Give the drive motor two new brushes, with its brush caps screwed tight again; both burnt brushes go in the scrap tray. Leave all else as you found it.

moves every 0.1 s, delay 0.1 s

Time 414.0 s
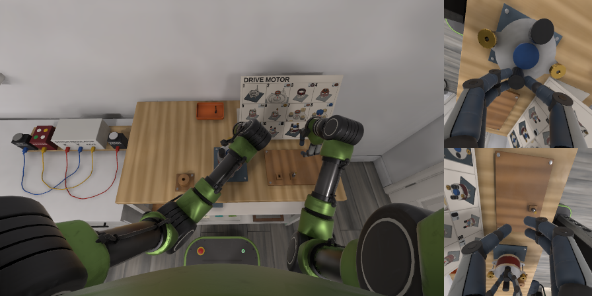C562 R578679346500600499522499402020t500481645i512518646m488518647e558655253 L519690349500600500462500593018t500517645i512483647m488482647e467650270 E500562

L501499499500475500500
L501499499500475500500
L501499499500475500500
L501499499500475501500
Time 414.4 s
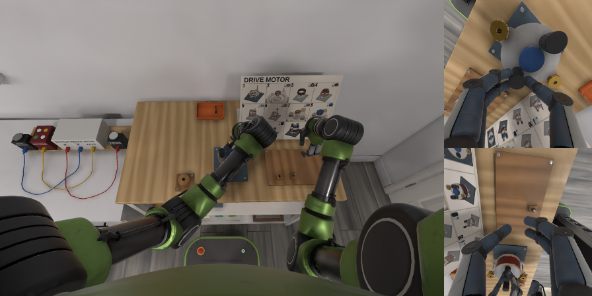C562 R578679346501600499522499402020t500481645i512518646m488518647e558655253 L519690349500600501437500578018t500517645i512483647m488483647e471648273 E500562

L500499499500476501500
L500499500500478500500
L501499500500483500500
L501499500500489500500
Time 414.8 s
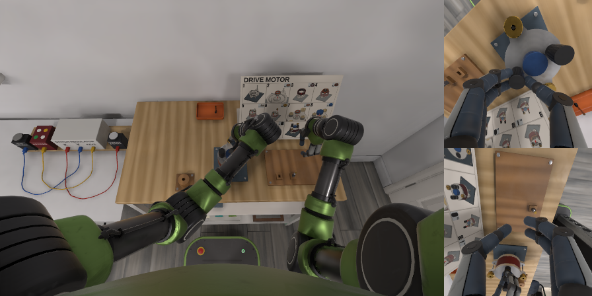C562 R578679346500600499522499402020t500481645i512518646m488518647e558655253 L519690349499600501419499558018t500518645i512483647m488483647e474646276 E500562

hold
hold
hold
hold
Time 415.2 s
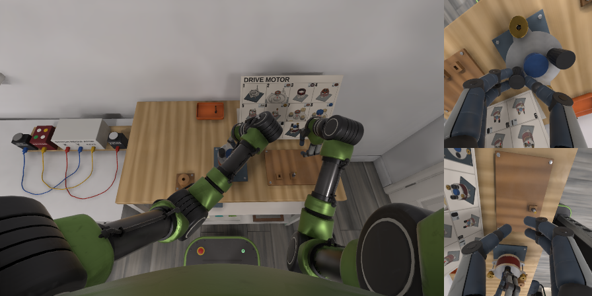C562 R578679347500600499522499402020t500481645i512518646m488518647e558655253 L519690349499600501415499552018t500518645i512483647m488483647e475645278 E500562

L500499499500500500500
hold
hold
hold
L499499499500500500500
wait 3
Lt500492497i500506498m500506498
Lt500498499i500502499m500502499
Lt500501500i500499500m500499500
Lt500502500i500498500m500498500
Lt500503500i500497500m500497500
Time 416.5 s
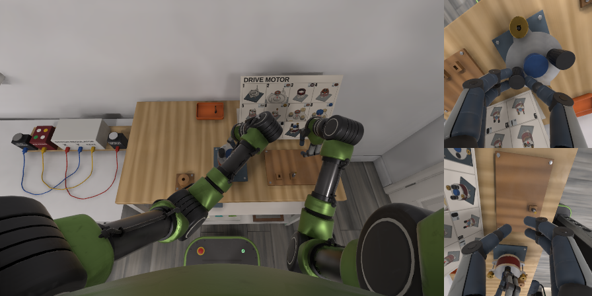C562 R578679346500600499522499402020t500481645i512518646m488518647e558655253 L519690349498600500415498552021t500520646i512481647m488481647e475645278 E500562

Lt500504500i500495500m500495500
Lt500505500i500495500
Lt500503500i500497500
hold
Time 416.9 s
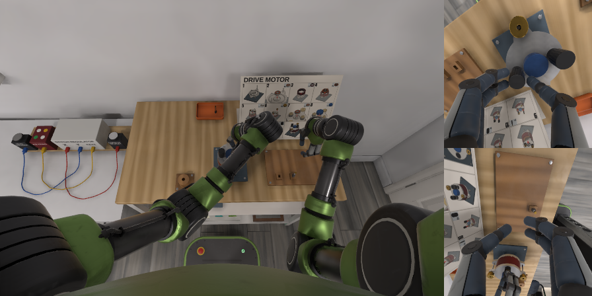C562 R578679346500600499522499402020t500481645i512518646m488518647e558655253 L519690349498600500415498552030t500524646i512477647m488477647e475645278 E500562

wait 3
L499500499500501500500
L500499499500506499500
L500499500500511499500
L500499500500517499500
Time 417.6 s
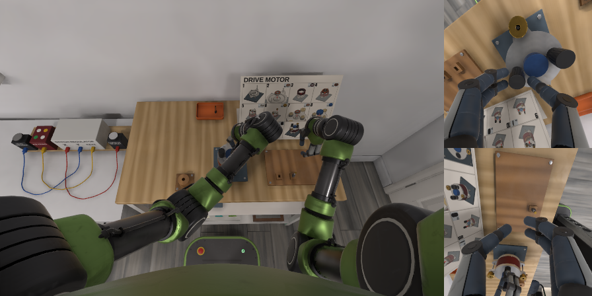C562 R578679346500600499522499402020t500481645i512518646m488518647e558655253 L519690349499600500417499556031t500524646i512477647m488476647e474645277 E500562

L500500500500521499500
L499500499500523500500
L499499499500525500500
L499498499501525500500
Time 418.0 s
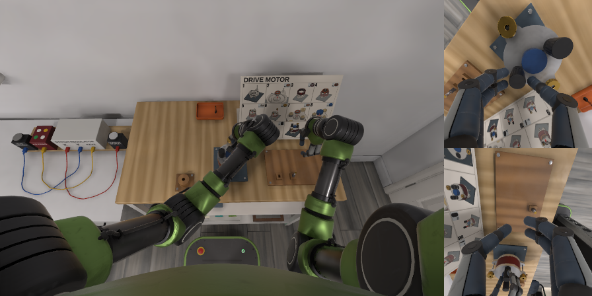C562 R578679346500600499522499402020t500481645i512518646m488518647e558655253 L519690349499600500431499573031t500524646i512477647m488476647e473647275 E500562

L499499499501525499500
L499499499500525499500
L499499500500525499500
L499500500500525500500
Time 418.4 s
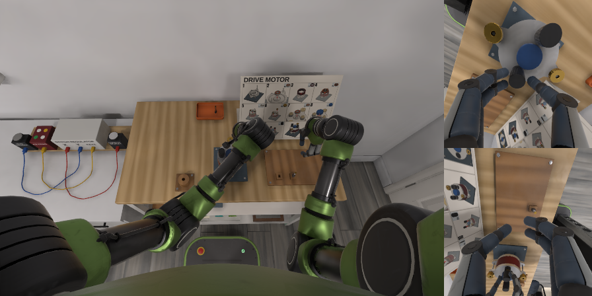C562 R578679346500600499522499402020t500481645i512518646m488518647e558655253 L519690349500600500459500591031t500524646i512477647m488476647e468649271 E500562

L500500499501525500500
L500500499501525500500
L500499499501525499500
L500499499500525499500
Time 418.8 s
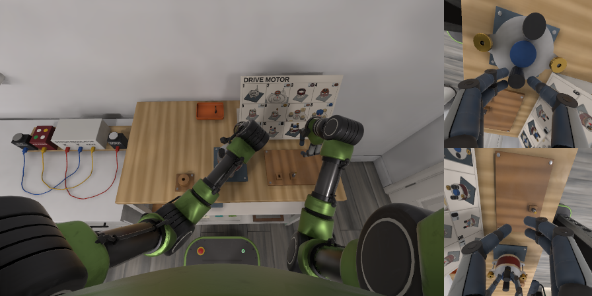C562 R578679346500600499522499402020t500481645i512518646m488518647e558655253 L519690349500600501487499599031t500524646i512477647m488476647e465650269 E500562

L499499499500525499500
L499499499500525499500
L499499499500524499500
L499499499500521500500
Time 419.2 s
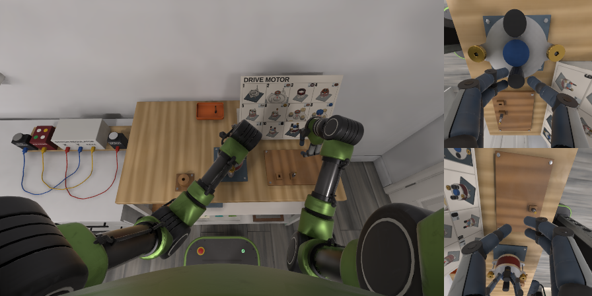C562 R578679346500600499522499402020t500481645i512518646m488518647e558655253 L519690349501600500516500599031t500524646i512477647m488476647e463651267 E500562

L499500499501517500500
L499499499
hold
hold
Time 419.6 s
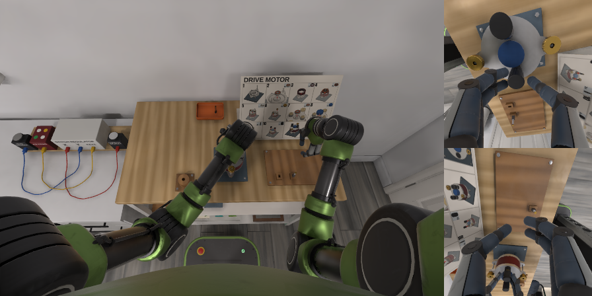C562 R578679346500600499522499402020t500481645i512518646m488518647e558655253 L519690349500600501530499595031t500524646i512477647m488476647e461652266 E500562

hold
Lt500499500i500501500m500501500
Lt500495500i500505500m500506500
hold
Lt500495500i500505500m500506500
Lt500495500i500502500m500503500
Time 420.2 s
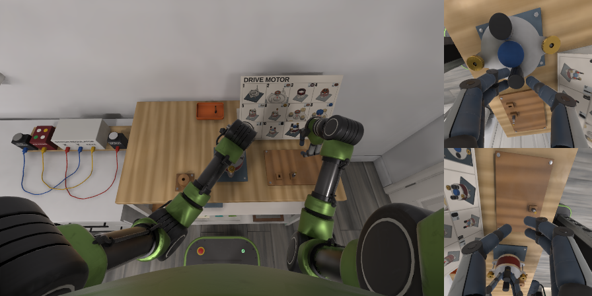C562 R578679346500600499522499402020t500481645i512518646m488518647e558655253 L519690349501600501530499595023t500520646i512480647m488480647e461652266 E500562

Lt500495500i500500499m500501500
Lt500499499i500502499m500503499
Lt500496498i500506498m500506498
Lt500492497i500509498m500510497
Lt500490496i500510497m500511496
hold
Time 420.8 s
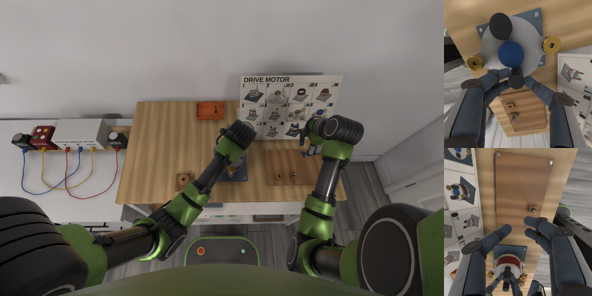C562 R578679347500600499522499402020t500481645i512518646m488518647e558655253 L519690349501600501530499595018t500517645i512482646m488482647e461652266 E500562

hold
L499499499500496500500
L499499499500491500500
L499499499500484500500
L499499499500479500500
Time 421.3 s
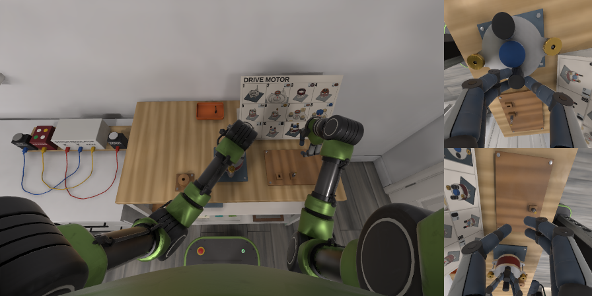C562 R578679346500600499522499402020t500481645i512518646m488518647e558655253 L519690349501600501524499597018t500517645i512482646m488482647e462652267 E500562

L500499499500476500500
L500499499500475500500
L500499499500475500500
L500499499500475500500
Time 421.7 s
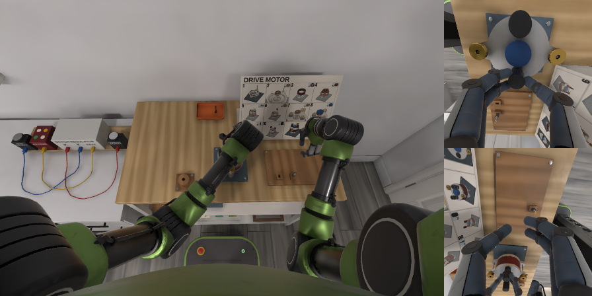C562 R578679346500600499522499402020t500481645i512518646m488518647e558655253 L519690349500600501498499600018t500517645i512482646m488483647e464651268 E500562

L500499499500475500500
L500499499500475500500
L500499499500475500500
L500499499500475501500
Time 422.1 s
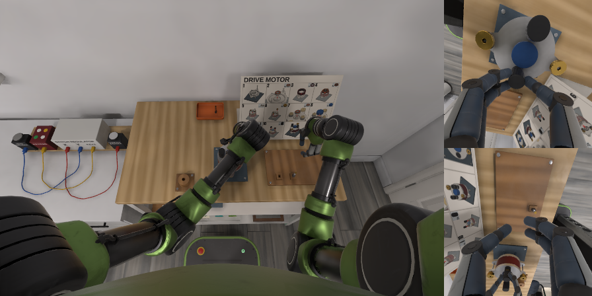C562 R578679346500600499522499402020t500481645i512518646m488518647e558655253 L519690349500600501466500594018t500517645i512482646m488483646e467650270 E500562

L500499499500475501500
L500499499500475500500
L500499499500475500500
L500499499500474500500
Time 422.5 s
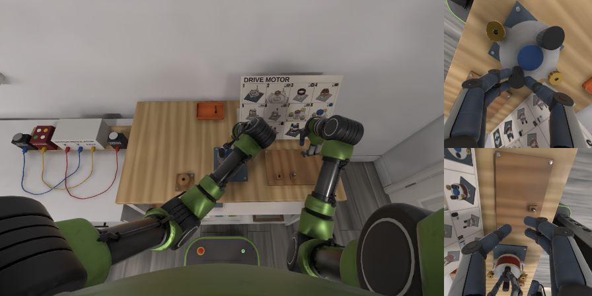C562 R578679346500600499522499402020t500481645i512518646m488518647e558655253 L519690349500600501444499583018t500518645i512482646m488483646e470648273 E500562

L500499499500474500500
L500499499500475500500
L500499499500478500500m500508498
L500499499500483500500
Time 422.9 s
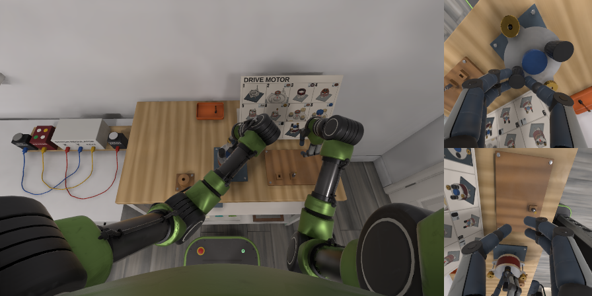C562 R578679346500600499522499402020t500481645i512518646m488518647e558655253 L519690349500600501420499560018t500518645i512482646m488484646e474646276 E500562

L500499499499489500500
hold
hold
hold
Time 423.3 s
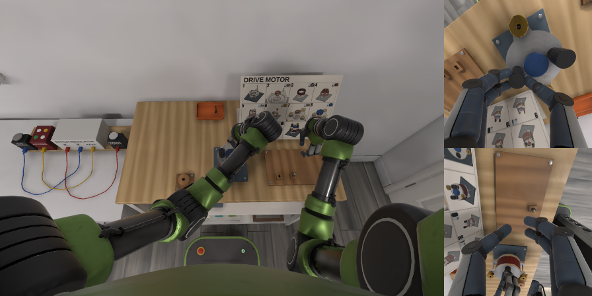C562 R578679346500600499522499402020t500481645i512518646m488518647e558655253 L519690349499600500415499552018t500518645i512482646m488484647e475645278 E500562

Lt500492497i500506498m500506498
Lt500497499i500502499m500502499
Lt500501500i500499500m500499500
Lt500502500i500498500m500498500
Lt500503500i500496500m500497500
Lt500504500i500496500m500496500
Lm500496500
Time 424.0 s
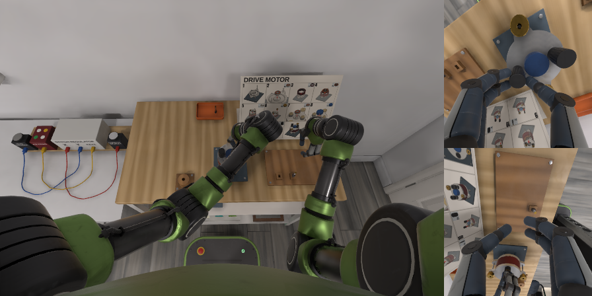C562 R578679346500600499522499402020t500481645i512518646m488518647e558655253 L519690349499600500415499552023t500521645i512480646m488482647e475645278 E500562

Lt500502500m500496500
hold
hold
L499500499500501500500t500501500
L499500499501505500500
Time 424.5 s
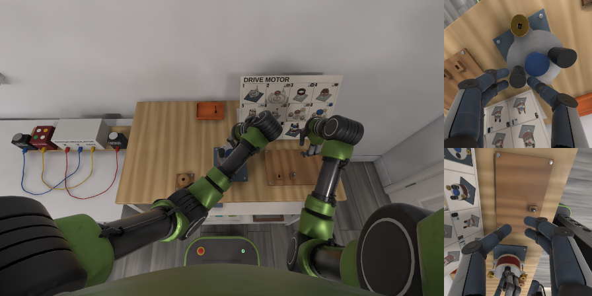C562 R578679346500600499522499402020t500481645i512518646m488518647e558655253 L519690349499600500415500553030t500524645i512477646m488477647e475645278 E500562

L499500499501509500500
L499499499500515500500
L499499499500520500500
L499499499500524500500
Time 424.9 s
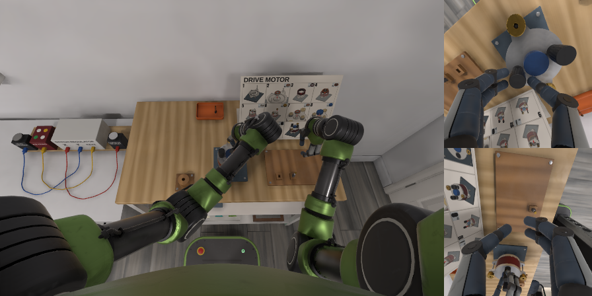C562 R578679346500600499522499402020t500481645i512518646m488518647e558655253 L519690349499600500420499560031t500525645i512477646m488477647e474646277 E500562

L499500499500525500500
L499499500501525499500
L499499500501525499500
L499499499500525499500
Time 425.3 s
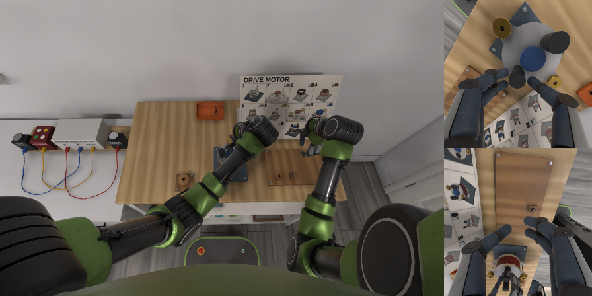C562 R578679346500600499522499402020t500481645i512518646m488518647e558655253 L519690349499600500439499580031t500525645i512477646m488477647e471648274 E500562

L499499499500525500500
L499499499500525500500
L499499499501525500500
L499499499501525499500
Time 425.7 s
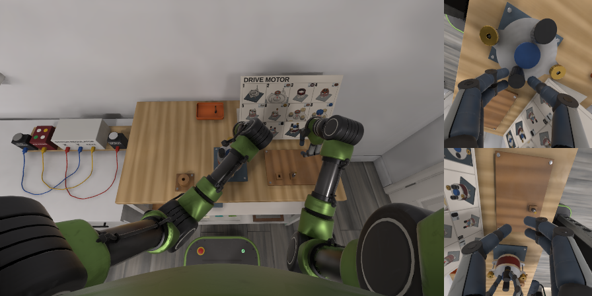C562 R578679346500600499522499402020t500481645i512518646m488518647e558655253 L519690349500600500465500594031t500525645i512477646m488477647e468649271 E500562

L499500499501525499500
L499499499500525499500
L499500499500525500500
L499500499500525500500
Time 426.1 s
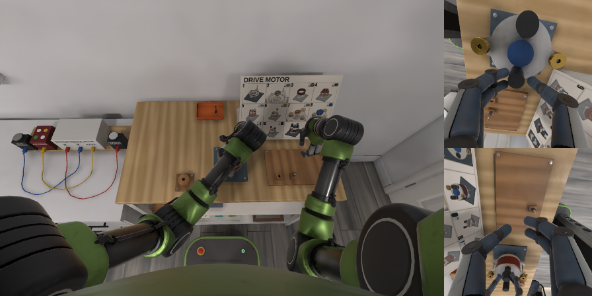C562 R578679346500600499522499402020t500481645i512518646m488518647e558655253 L519690349500600500497500600031t500525645i512477646m488477647e464651268 E500562

L500500499501525499500
L500499499501522499500
L499499499500517499500
L499499499500511500500
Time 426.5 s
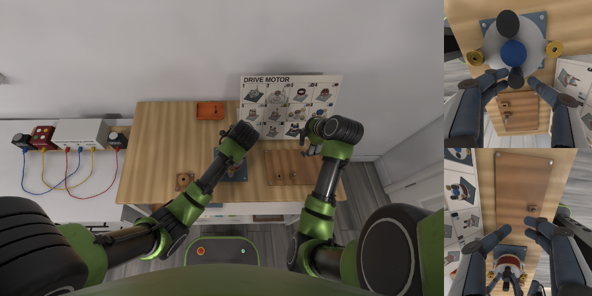C562 R578679346500600499522499402020t500481645i512518646m488518647e558655253 L519690349501600501524499597031t500525645i512477646m488477647e462652267 E500562

hold
hold
hold
hold
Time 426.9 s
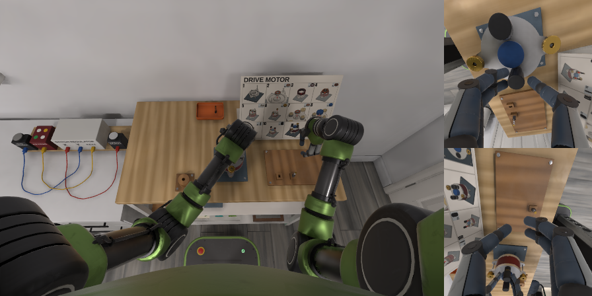C562 R578679346500600499522499402020t500481645i512518646m488518647e558655253 L519690349500600501531499595031t500525645i512477646m488477647e461652267 E500562

Lt500496500i500505500m500505500
hold
Lt500496500m500505500
Lt500496500i500500501m500506500
Lt500496500i500499500m500501500
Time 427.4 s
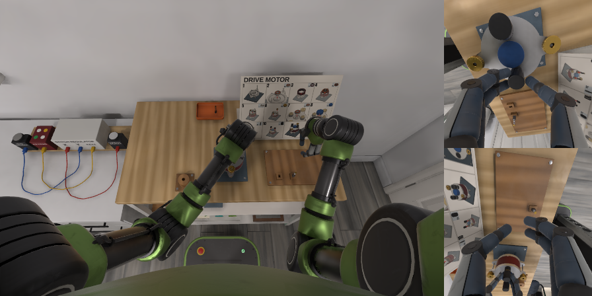C562 R578679346500600499522499402020t500481645i512518646m488518647e558655253 L519690349500600501531499595023t500521645i512480647m488481647e461652267 E500562

Lt500496501
Lt500501500i500502499m500503499
Lt500497499i500505499m500507498
Lt500493497i500508498m500510497
Lt500491497i500508498
Lt500491497i500508498m500509497
Lt500494498i500505499m500507498
